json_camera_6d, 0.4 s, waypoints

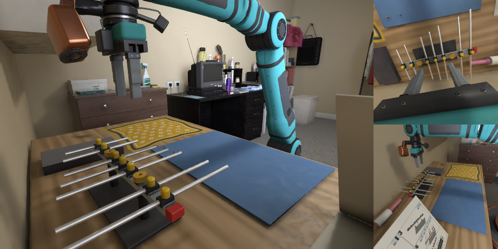R -123 -69 411, 3 96 27, 66 19 -73, 60. Base. Camera 303, -3 -96 -27
{"arm": {"position": [-0.123, -0.069, 0.411], "rotation": [0.753, -0.203, 0.625, 0.657, 0.188, -0.730], "gripper": 0.060}, "base": [0.000, 0.000, 0.000]}

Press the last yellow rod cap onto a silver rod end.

{"done": true}
